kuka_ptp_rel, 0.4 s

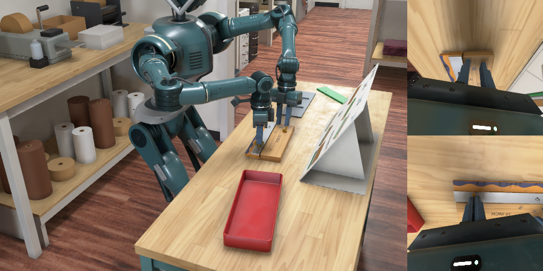R joints 87 48 -89 101 -92 90 -151, 468 -219 48, 0 0 -100, -41 91 0, 2. L joints 107 10 -118 85 -66 56 150, 480 -32 38, 3 -21 -98, 99 -10 5, 22. Torso joints 353. Base. Camera 991 -1452 760, -46 76 -46, 86 50 -3

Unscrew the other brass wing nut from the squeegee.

R: PTP_REL {A1 0.11, A2 -0.23, A3 -0.14, A4 0.01, A5 -0.22, A6 0.24, A7 -0.08}
R: GRIP(42.4)
